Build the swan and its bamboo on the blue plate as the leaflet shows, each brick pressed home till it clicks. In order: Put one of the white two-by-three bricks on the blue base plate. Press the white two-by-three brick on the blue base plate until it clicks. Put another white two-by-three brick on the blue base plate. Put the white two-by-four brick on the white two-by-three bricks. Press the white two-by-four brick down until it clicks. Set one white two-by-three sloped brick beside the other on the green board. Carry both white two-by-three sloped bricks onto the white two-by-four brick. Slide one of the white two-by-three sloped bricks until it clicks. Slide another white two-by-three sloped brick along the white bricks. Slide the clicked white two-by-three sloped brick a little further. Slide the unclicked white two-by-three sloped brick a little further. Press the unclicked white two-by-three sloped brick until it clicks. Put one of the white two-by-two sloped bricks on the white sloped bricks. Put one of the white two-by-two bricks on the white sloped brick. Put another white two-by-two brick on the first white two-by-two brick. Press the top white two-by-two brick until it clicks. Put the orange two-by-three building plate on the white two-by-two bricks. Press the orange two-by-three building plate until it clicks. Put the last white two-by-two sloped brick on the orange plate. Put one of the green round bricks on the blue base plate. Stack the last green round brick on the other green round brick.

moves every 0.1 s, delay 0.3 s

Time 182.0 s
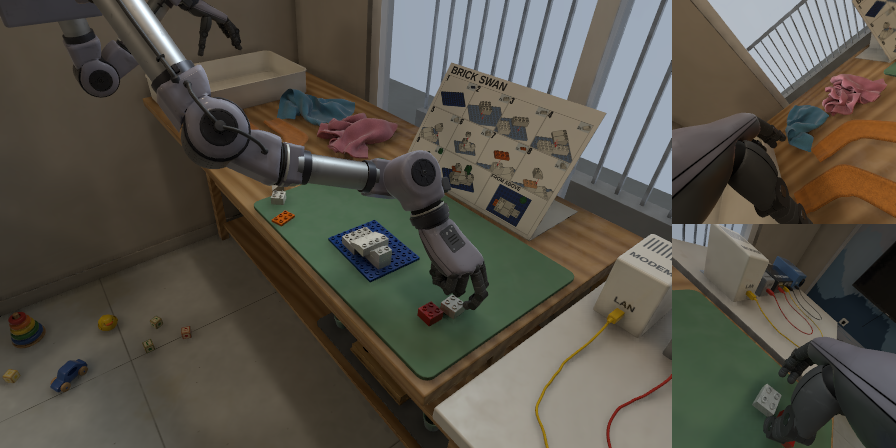C536 R551642390500600500565500424054t515512624i524581625m505582625r489540566l473538559e456572408 L415592593500600500418500443096t515512623i526395624m505394625r484394622l460398603e348592536

hold
hold
R501504500
R501508501
R501511502499500500500
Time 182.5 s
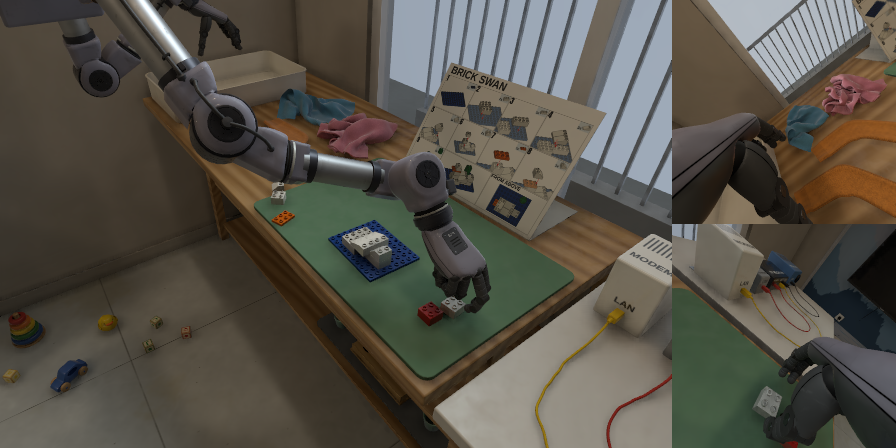C536 R552642390500600500564500423054t515512624i524581625m505582625r489540566l473538559e456572408 L415592593500600500418500443096t515512623i526395624m505394625r484394622l460398603e348592536

R501512501
R501512501
R500509500
R500505500
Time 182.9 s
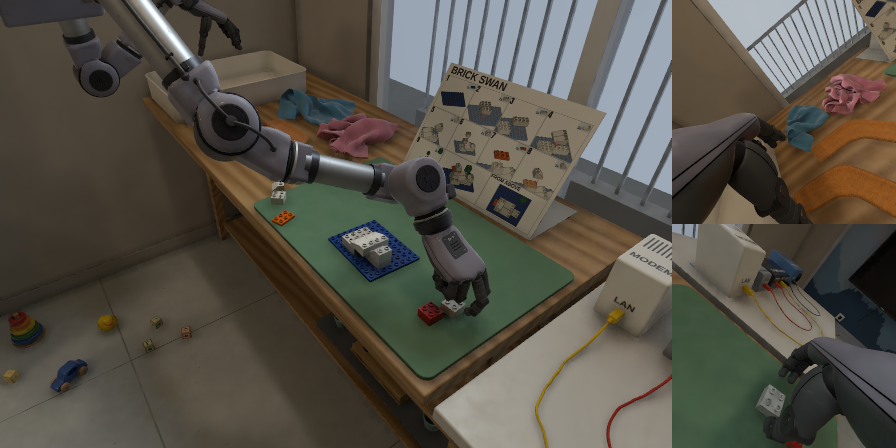C536 R552646390500600500564500423054t515512624i524581625m505582625r489540566l473538559e458573413 L415592593500600500418500443096t515512623i526395624m505394625r484394622l460398603e348592536

R500502500
hold
hold
Rt500503500i500498500m500498500
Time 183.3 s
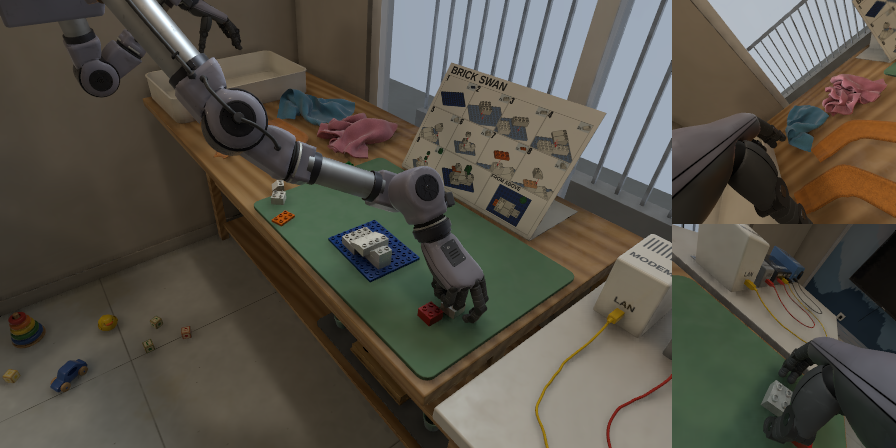C536 R552649391500600499564500423054t515512624i524581625m505582625r489540566l473538559e460572415 L415592593500600500418500443096t515512623i526395624m505394625r484394622l460398603e348592536

Rt500506500i500495500m500495500
hold
Rt500504500i500495500m500495500
Rt500504500i500496500m500495500
Ri500496500m500495500
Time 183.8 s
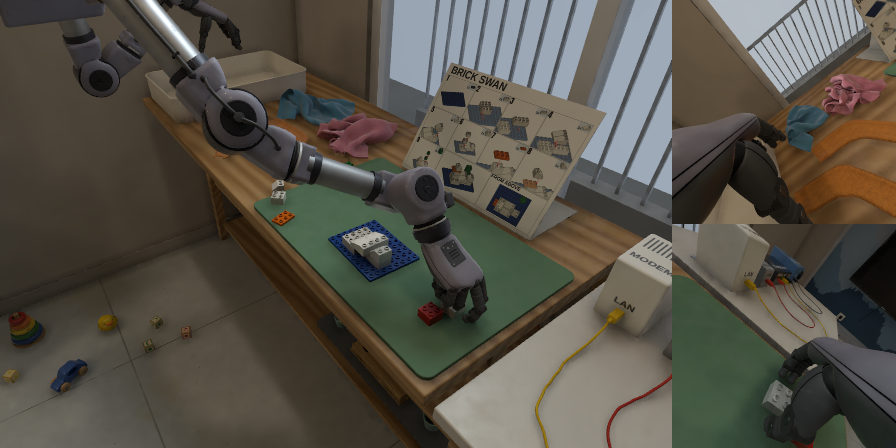C536 R552649391500600499564500423048t515515624i523578625m505579625r489540566l473538559e459572415 L415592593500600500418500443096t515512623i526395624m505394625r484394622l460398603e348592536

Rt500503500i500496500m500495500
Rt500503500i500496500m500495500
Rt500503500i500496500m500495500
Rt500503500i500496500m500495500
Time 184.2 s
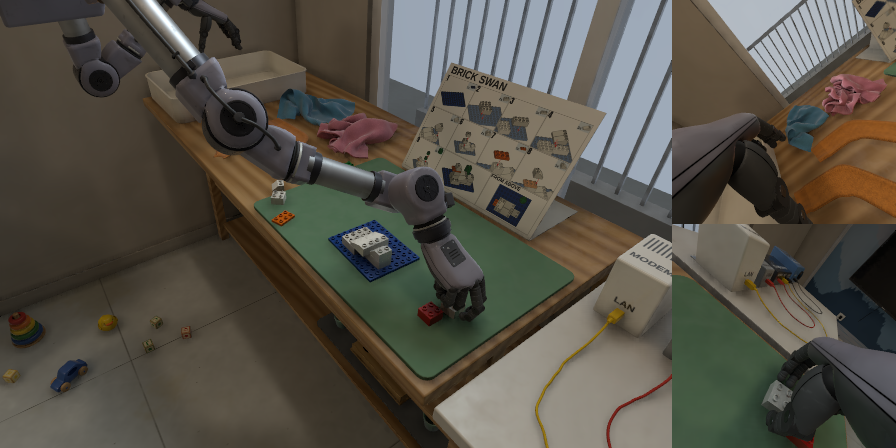C536 R552649391500600499564500423038t515520624i523573625m505572625r489540566l473538559e459572415 L415592593500600500418500443096t515512623i526395624m505394625r484394622l460398603e348592536

Rt500503500i500496500m500495500
Rt500504500i500496500m500498500
Rt500499500i500496500m500500499
Rt500503500i500499500m500497499
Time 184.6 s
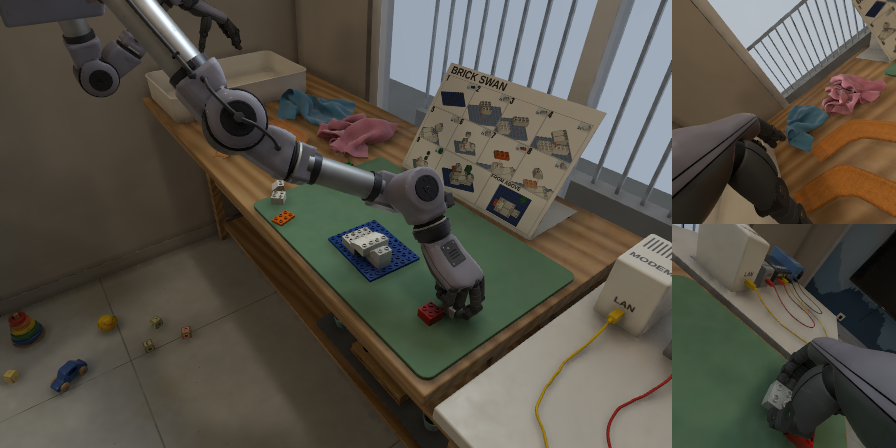C536 R552649391500600499564500423031t515522624i522569625m505568625r489540566l473538559e459572415 L415592593500600500418500443096t515512623i526395624m505394625r484394622l460398603e348592536

Rt501512498i500496499m500493498r500500498l500500499
Rt502522495i499493498m500490497r500500497l500500497
Rt502524493i499490497m500489496
R500498500t502524493i499489497m500487495r500500497
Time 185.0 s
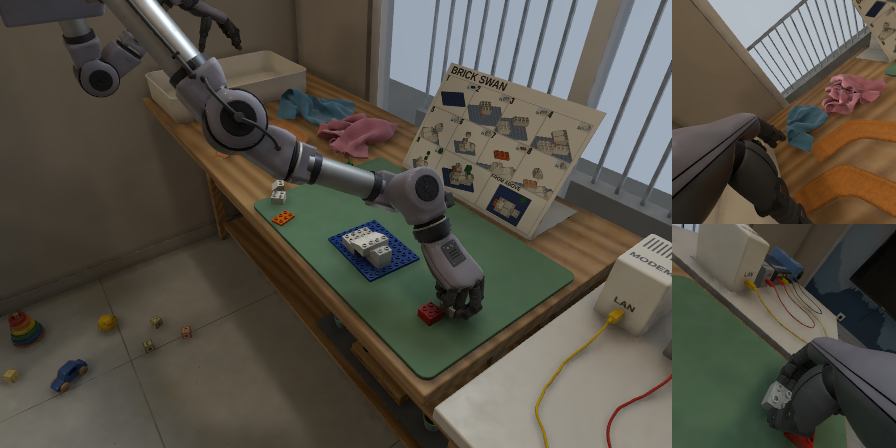C536 R552649391500600499564500423029t515522624i522567625m505566625r489540566l473538559e459572415 L415592593500600500418500443096t515512623i526395624m505394625r484394622l460398603e348592536

R500490501500499500500r500500497l500500498
R499482502500498500500l500500498
R497478504501495500500r500500497l500500498
R495477508501492500500l500501498
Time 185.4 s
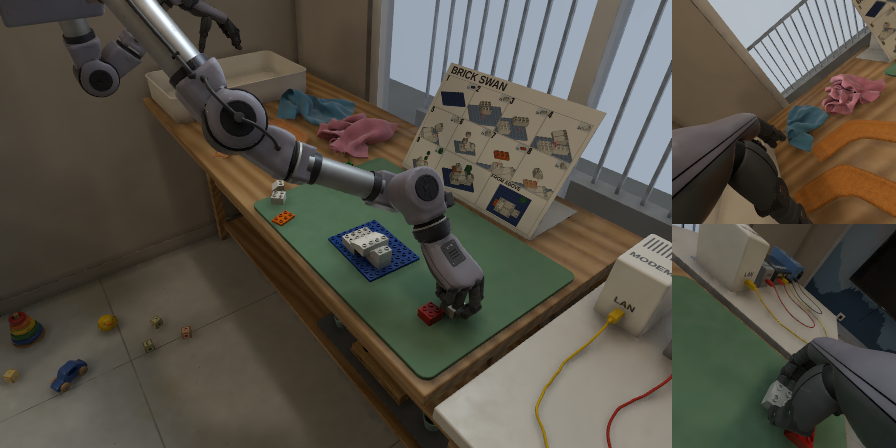C536 R552649391500600499564500423026t516525624i522566625m505565625r489540562l473538556e458573413 L415592593500600500418500443096t515512623i526395624m505394625r484394622l460398603e348592536

R491481512500487500500
R487484516500483500500t501523493r500501498l500501498
R482487519501482501500
R481489521501482501500
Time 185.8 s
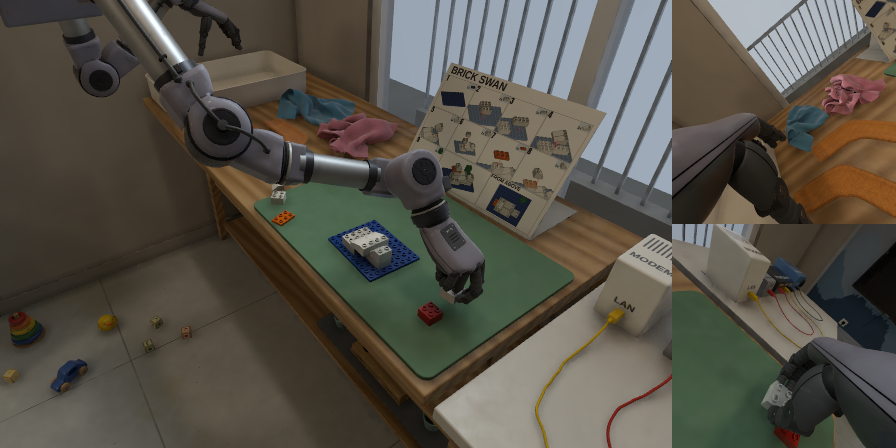C536 R551639393500600500571499429026t516525624i522566625m505565625r489540559l473539554e451573403 L415592593500600500418500443096t515512623i526395624m505394625r484394622l460398603e348592536

R480491523501481500500t502523493r500501498l500501498
R479494523501481500500
R478496523500482500500
R479497523500482500500
